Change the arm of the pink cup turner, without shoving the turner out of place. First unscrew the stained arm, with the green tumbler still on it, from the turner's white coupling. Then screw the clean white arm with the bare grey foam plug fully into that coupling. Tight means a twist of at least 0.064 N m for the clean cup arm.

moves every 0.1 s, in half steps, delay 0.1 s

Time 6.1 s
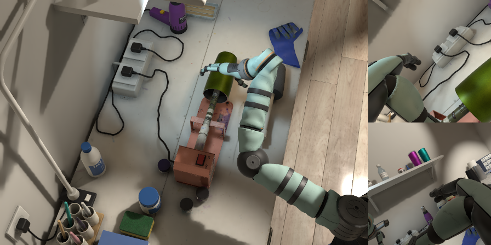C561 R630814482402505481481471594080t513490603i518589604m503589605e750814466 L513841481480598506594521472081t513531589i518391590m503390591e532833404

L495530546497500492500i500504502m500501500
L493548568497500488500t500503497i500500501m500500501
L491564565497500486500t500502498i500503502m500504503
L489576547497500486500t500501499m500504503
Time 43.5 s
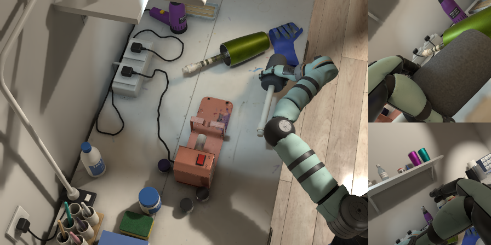C561 R630814482402505481481471594080t513490603i518589604m503589605e750814466 L557871500466593511590535476071t512502605i518416606m503423606e552830426

L474470499508500499500
L454450499514500497500
L436430501520500498500
L425420504522500498500
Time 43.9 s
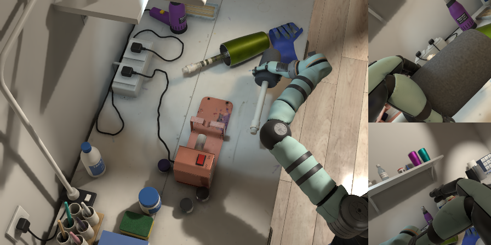C561 R630814482402505481481471594080t513490603i518589604m503589605e750814466 L549863501467593518591536479071t512502605i518416606m503423606e549829423

L423422504522502498500
L419428502524502498500
L414438499524500498500
L410456495520500500500
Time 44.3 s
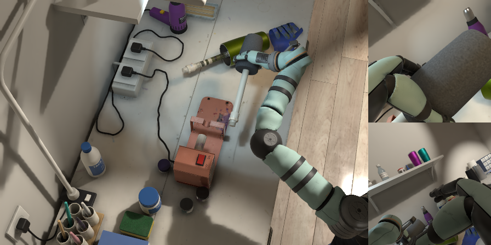C561 R630814482402505481481471594080t513490603i518589604m503589605e750814466 L532847503469589534591537485071t512502605i518416606m503423606e542827415

L412476491518500500500
L429486491516500500500
L448494493510500499500
L470496495506500499500
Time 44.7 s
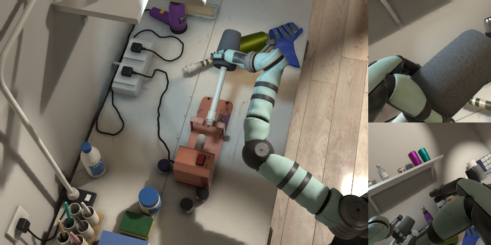C561 R630814482402505481481471594080t513490603i518589604m503589605e750814466 L514842503470585544592538489071t512502605i518416606m503423606e536828408

L486496495504498500500
L494496495
Lt502456497
hold
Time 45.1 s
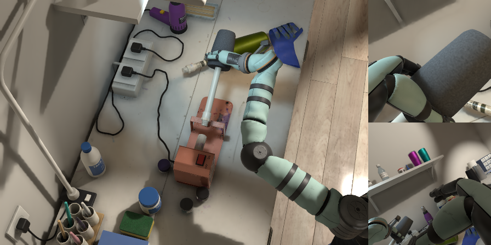C561 R630814482402505481481471594080t513490603i518589604m503589605e750814466 L511842502470584546592538491071t512502605i518416606m503423606e535828406

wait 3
L502496498
hold
L502496498
hold
hold
L503502494e500498496
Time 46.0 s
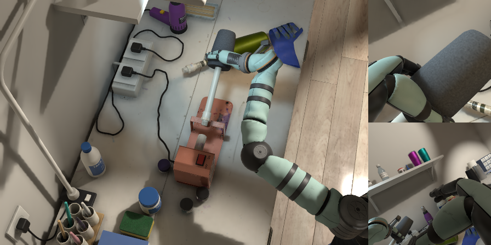C561 R630814482402505481481471594080t513490603i518589604m503589605e750814466 L511842503470584546592538491070t512502605i518417606m503423606e535829407

L501510490502502500500
L499518486
L500524484
L498524482500500498500
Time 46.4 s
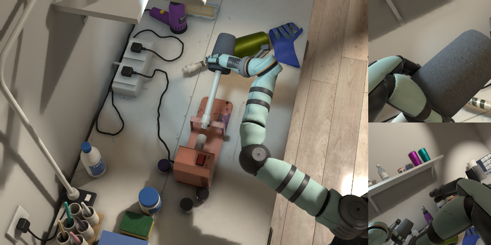C561 R630814482402505481481471594080t513490603i518589604m503589605e750814466 L511846501470583547592539490070t512502605i518417606m503423606e533829404

L498520480
L498512482
L497504486
L499500490
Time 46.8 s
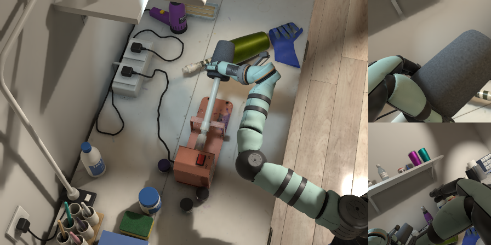C561 R630814482402505481481471594080t513490603i518589604m503589605e750814466 L510850497471583547592538490070t512502605i518417606m503423606e531831401

L499500492498500502500
L500508498492500503500
L504518502488500503500
L504524504485500505500
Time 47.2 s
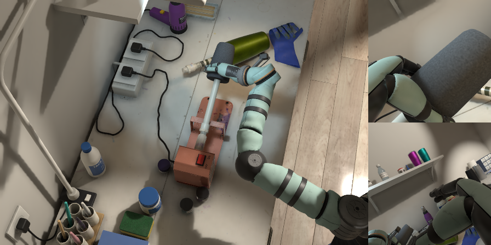C561 R630814482402505481481471594080t513490603i518589604m503589605e750814466 L510852497469585544591539489070t512502605i518417606m503423606e531831401

L502526504483500504500
L504530504483500504500
L506534505481500506500t503457497i499529501m500516498
L504538504479500506500
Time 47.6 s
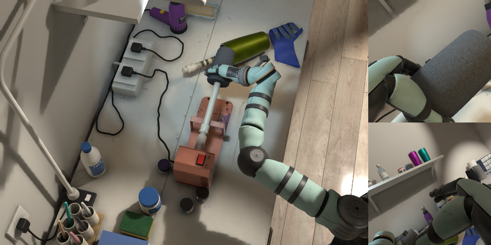C561 R630814482402505481481471594080t513490603i518589604m503589605e750814466 L511860498466588532590540484070t512502605i518417606m503423606e532833405

L504540504479500506500
L504534502481500506500e517508526
L502526498485500505500e514508522
L500516496490500503500
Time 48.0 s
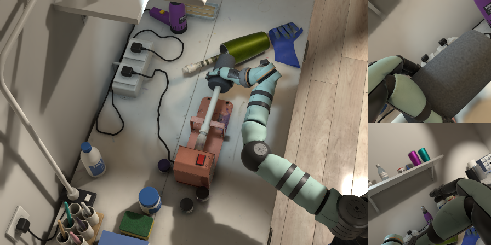C561 R630814482402505481481471594080t513490603i518589604m503589605e750814466 L511868499462591519588542477071t511503605i518418606m503423606e535836410

L501510494494500501500
hold
L501496494
L501496494499500494500
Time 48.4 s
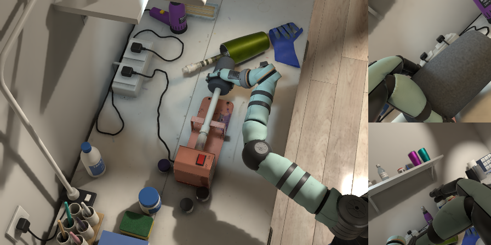C561 R630814482402505481481471594080t513490603i518589604m503589605e750814466 L511871499461591515588542475071t512504605i518418606m503424606e536837411

L499496494495500485500
L499496494494500477500
L499494494493500471500
L498494496493500469500
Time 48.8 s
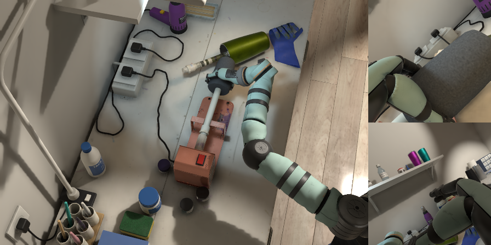C561 R630814482402505481481471594080t513490603i518589604m503589605e750814466 L511871499473596511592529474071t512504605i518418606m503424606e536837411

L496496496493500469500t503456497i498527501
L496494496491500469500
L496494496491498471500
L496494496494498475500
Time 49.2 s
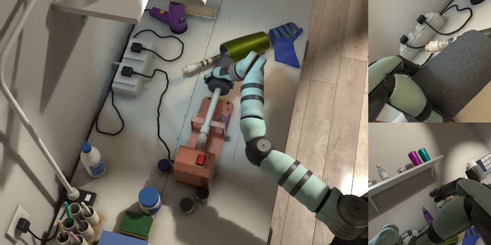C561 R630814482402505481481471594080t513490603i518589604m503589605e750814466 L511871499496600504596505472070t513504605i518418606m503424606e538836414

L499494494498500482500
hold
L499494494500498498500
Lm501514498
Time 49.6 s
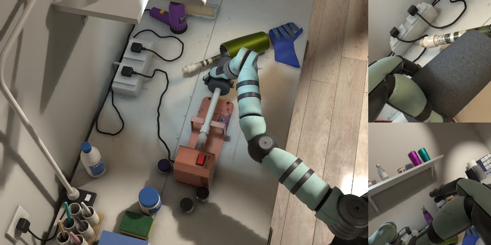C561 R630814482402505481481471594080t513490603i518589604m503589605e750814466 L511871499506600501596494472070t513504605i518418606m503424606e541836416

hold
L501496494t502467500i499520502m500511499
Lt500489502i499507502m500504500
Lt500501500i500499500m499500500
Lt500501500i500498500m500499500
Lt500500499i500498499m500498500
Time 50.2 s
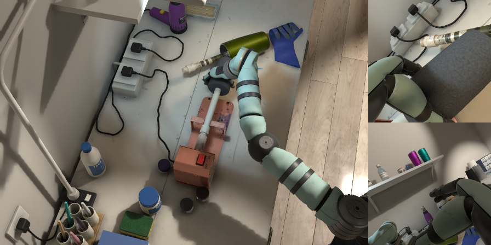C561 R630814482402505481481471594080t513490603i518589604m503589605e750814466 L511871498506600501596494473075t513507604i518416606m503422606e541836416

L500494496500500500500t500500499i499498499m500498500
Lt498505497i499493497m500493500
Lt500516492i499484491m500482495
Lt498520489i500477485m500475489
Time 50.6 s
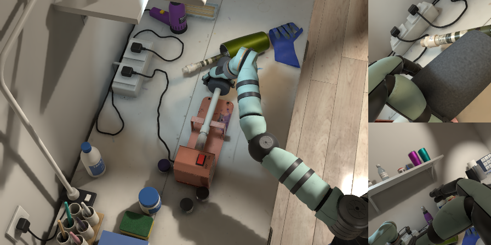C561 R630814482402505481481471594080t513490603i518589604m503589605e750814466 L511871498507600501596494473081t512510602i518413605m504417606e541835417

L500498496t500516490i500479485m500479488
L500498496t501509493i500488491m500486490
Lt501504496m500492494
Lt501503497
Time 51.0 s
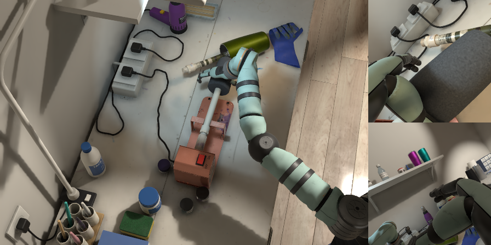C561 R630814482402505481481471594080t513490603i518589604m503589605e750814466 L511871498507600501596494473081t512529591i517391590m503392593e541836416

hold
hold
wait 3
L502494496
L500482496
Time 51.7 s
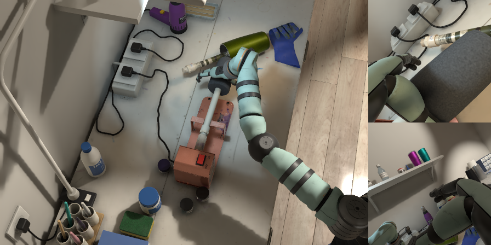C561 R630814482402505481481471594080t513490603i518589604m503589605e750814466 L511871498506600501596494473081t513531589i517390590m503389591e541836416

L500466496
L501438490502500502500
L502418482501500508500
L509438467504500521500
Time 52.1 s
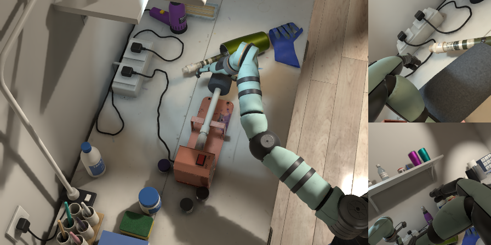C561 R630814482402505481481471594080t513490603i518589604m503589605e750814466 L511861497505600502596496473081t513531589i517390590m503389591e541832416

L517470453505502529500e461484446
L520490446505502533500
L522496444507502533500
L520502444509500531500
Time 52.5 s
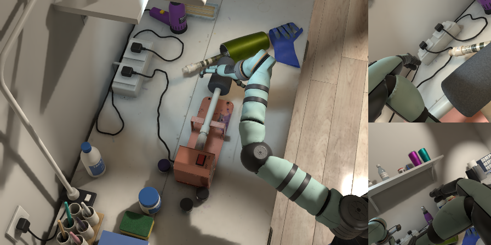C561 R630814482402505481481471594080t513490603i518589604m503589605e750814466 L513855488482598507594519472081t513531589i517390590m503389591e534827405

L514506441513498528500
L504516440522498518500
L496524439527496511500
L492528439531496507500
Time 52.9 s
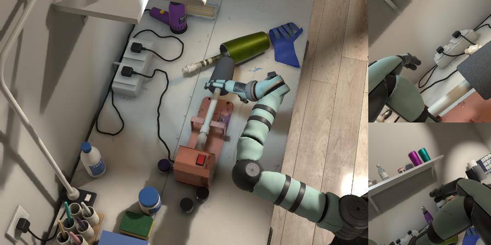C561 R630814482402505481481471594080t513490603i518589604m503589605e750814466 L515857476465591521589539478081t513531589i517390590m503389591e527828392

L494528443531496507500
L496520457522498504500
L499512474514498503500
L499504488
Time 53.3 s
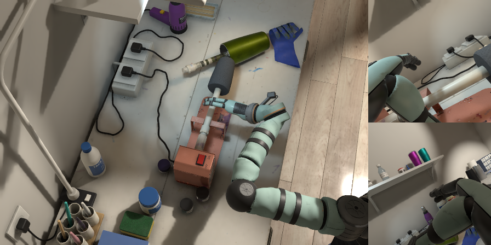C561 R630814482402505481481471594080t513490603i518589604m503589605e750814466 L513862466460584537587547488081t513531589i517390590m503389591e523831378

L500500496
hold
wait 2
Lt513491506i501498499m500499500
Lt541466509i503494496m500497500
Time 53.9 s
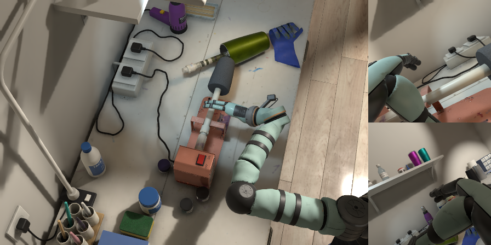C561 R630814482402505481481471594080t513490603i518589604m503589605e749814466 L513863465460583538587548489081t513531589i517390590m503389591e523831376

Lt554437498i504493495m500488498
Lt540416478i504492493m500485495
Lt501414465m500488495
Lt480439471
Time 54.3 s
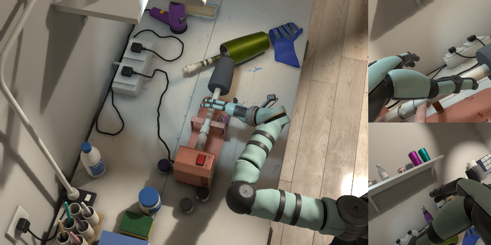C561 R630814482402505481481471594080t513490603i518589604m503589605e749814466 L513863465460583538587548489081t570474590i521383585m503377589e523831377

Lt478470486
Lt486491498
L502500498t491497501
L514524505t495498501
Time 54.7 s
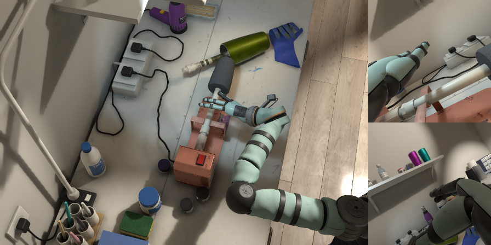C561 R630814482402505481481471594080t513490603i518589604m503589605e749814466 L513863465460583538587548489027t552415562i522380582m503371586e523831377

L525548515
L528558519500502500500t499499500e504524541
L528558517
L517546508
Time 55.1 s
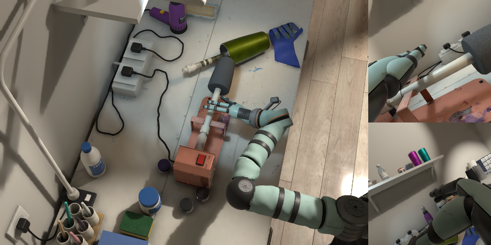C561 R630814482402505481481471594080t513490603i518589604m503589605e749814466 L517872468460583539587548489025t547413563i522380582m503371586e523835382

L506536501
L502526498
L498520498t501500500
L484514502m499502502
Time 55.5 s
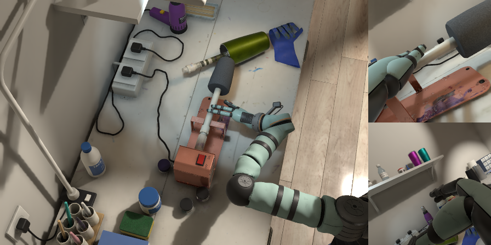C561 R630814482402505481481471594080t513490603i518589604m503589605e750814466 L519881470459583539587548489026t547413563i523379581m505369583e523839385

L469508509m498504505
L459506510m498505506
L457506510t499500500i499502503m498505507
L459504510i499502503m498505507
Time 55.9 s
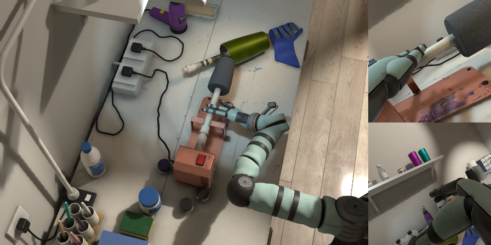C561 R630814482402505481481471594080t513490603i518589604m503589605e750814466 L514882471458582539586549489027t547413563i523378580m504368581e523840385

L463502508i499502503m498505507
L475496506i499501501
L488486503i499501501m499504504e500488498
L496472500i500500499m500504504e502480500
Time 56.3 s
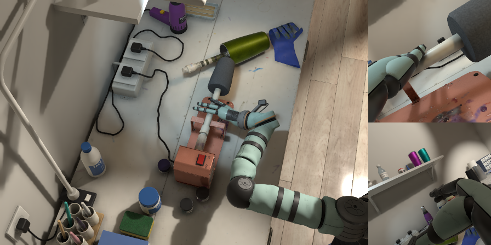C561 R630814482402505481481471594080t513490603i518589604m503589605e749814466 L507882473459583538587549489025t547413562i522380582m503370585e523840384

L504462498e502484500
L527470491i501499499m501498497
L548486483
L556498482
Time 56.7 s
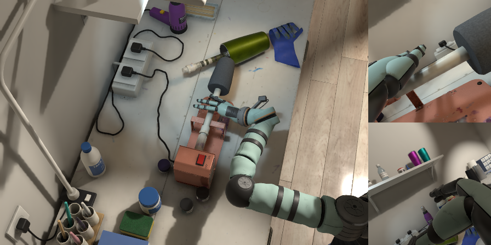C561 R630814482402505481481471594080t513490603i518589604m503589605e750814466 L509876473460583539587548488022t546413562i522380582m503376592e523837383

L554504483
L535514490m500496496
L513526495
L502528498
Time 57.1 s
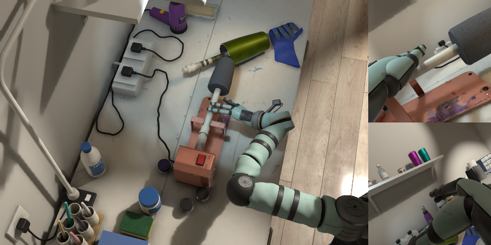C561 R630814482402505481481471594080t513490603i518589604m503589605e750814466 L519878470460583539587548489023t546413562i523379582m503375590e523838385

L498522498m500499499
L484514502i500500499m498502502
L467510509i499500500m497502502
L457510510i499502502m496503503
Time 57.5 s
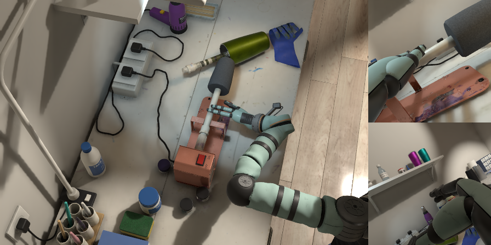C561 R630814482402505481481471594080t513490603i518589604m503589605e750814466 L519881470458582539586549489028t546413562i523378580m506367581e523840385

L455510509e500496498
L457510510i500501501m496504504
L461508510m496505505
L473500505
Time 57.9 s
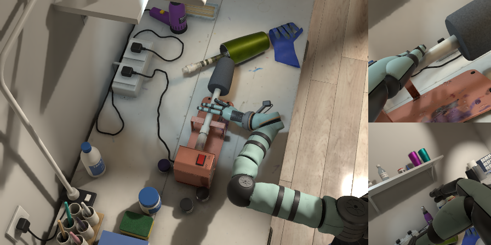C561 R630814482402505481481471594080t513490603i518589604m503589605e749813466 L510882473458582539586550489027t546413562i522380582m505367581e523839385

L488488501m497505504
L496474500m498503502
L500460496m499502500
L509452487m502498497
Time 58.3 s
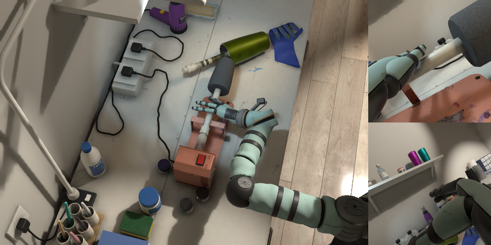C561 R630814482402505481481471594080t513490603i518589604m503589605e749814466 L507880474459583538587548488023t546413562i522380581m501374590e523838384

L518452478
L525448470m502496496
L526444464500498500500
L521456472m501497496
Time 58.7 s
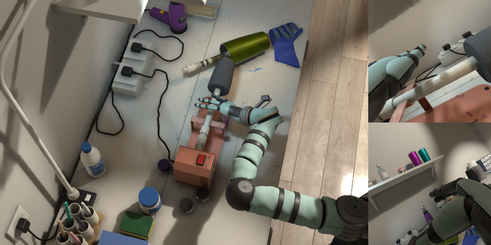C561 R630814482402505481481471594080t513490603i518589604m503589605e750814466 L510869470460583539587548488023t546413562i522380581m503375590e523834379

L514472483m500496495
L507486491m500498497
Lm500498498
Lm500498498
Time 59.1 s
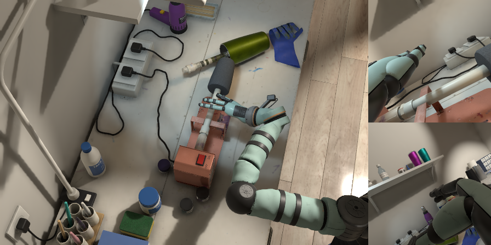C561 R630814482402505481481471594080t513490603i518589604m503589605e750814466 L513863465459583539587548489025t546413562i522380581m504372587e523831376

hold
L504500500m500498497
L513522507e502508522
L525548515e502516534
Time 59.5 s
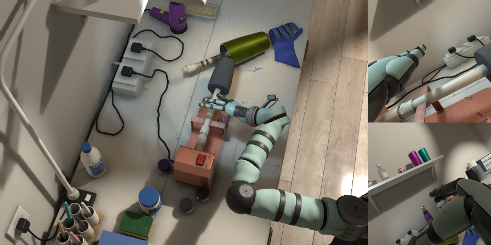C561 R630814482402505481481471594080t513490603i518589604m503589605e750813466 L514864466460583539587548489025t546413562i522380581m504371586e523831377

L528560519500502500500m500498498e502526538
L526558517e504528539
L517548508
L508534501
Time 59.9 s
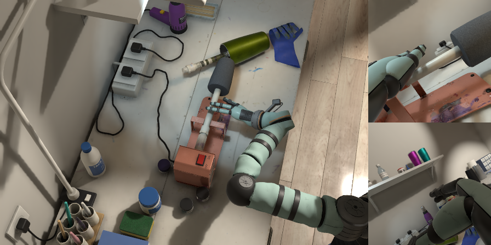C561 R630814482402505481481471594080t513490603i518589604m503589605e749814466 L519877470460583539587548488026t546413562i522380581m504370584e523836384

L502526498
L498520498
L488512501
L473508505m499504504
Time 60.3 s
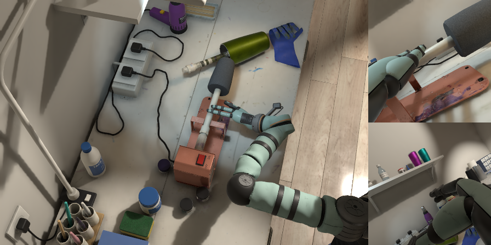C561 R630814482402505481481471594080t513490603i518589604m503589605e750814466 L519882470459582539587549488029t546413562i523378579m505366579e524839386

L465506508i499502502m498505506
L463504508i499502503
L465504508m498504505
L469502507i499502503m498504505
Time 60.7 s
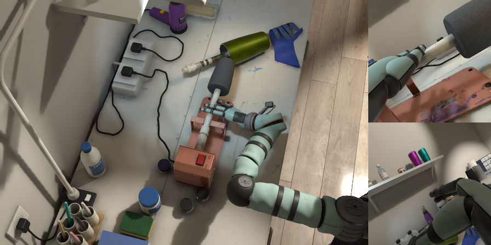C561 R630814482402505481481471594080t513490603i518589604m503589605e749814466 L512882472459582539586549489027t546413562i523378580m504368582e523839385

L481494504m498504505
L490484501t501500500m498505506
L494468499t500499500m499505506
L500456496i500500499m500503503
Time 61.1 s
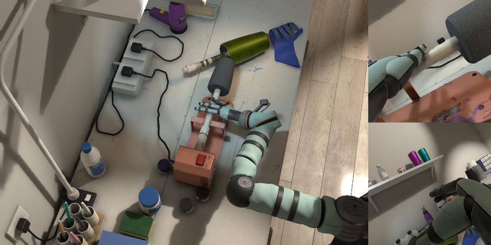C561 R630814482402505481481471594080t513490603i518589604m503589605e749814466 L509881473459583539587548489024t547413562i522380583m502373587e523839384

L509454487m501498498e501478492
L512454479t501500500i501499499e501476488
L515448473t500500501m501497497
L517444468500498500500
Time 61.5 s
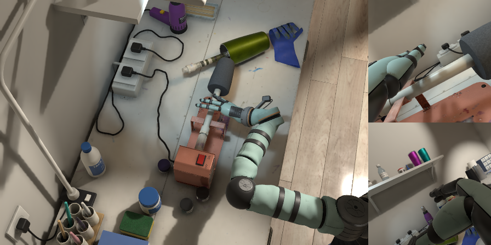C561 R630814482402505481481471594080t513490603i518589604m503589605e750814466 L511871470460583539587548488024t547413562i522380581m503372587e523834381

L515456473t499500500
L510472485
L505486492
hold
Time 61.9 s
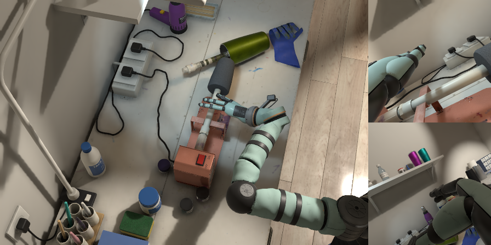C561 R630814482402505481481471594080t513490603i518589604m503589605e750814466 L513863466460583539587548489025t546413562i523379582m503371586e523830377

L500496498
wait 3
Lt503501501i499501501
Lt516516510i498508508m500505505
Lt518540525i497518516m500516513
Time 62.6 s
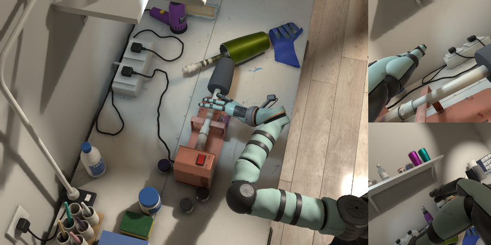C561 R630814482402505481481471594080t513490603i518589604m503589605e749813466 L513863465460583539587548489026t549414563i522380582m503372586e523830376

Lt499564537i496524518m500530517
Lt464576533i497523514m500531513
Lt451561518m500520507
Lt465537503m500510502
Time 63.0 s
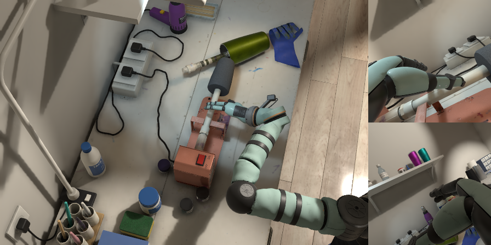C561 R630814482402505481481471594080t513490603i518589604m503589605e749813466 L513863465459583539587548489067t543485604i518406602m503404604e523830376

Lt484517497
Lt491507498
Lt494503499m500501500
L502496500
